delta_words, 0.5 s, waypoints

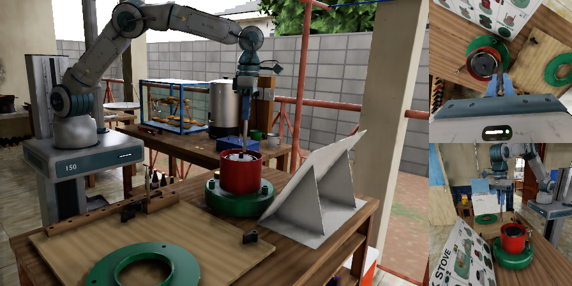R 101 154 920, -1 100 0, -25 0 -97, 11. Camera 1279, 1 26 97, 100 -2 0

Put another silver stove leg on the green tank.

R right 74 down 64 away 5 tipright 1 close 4
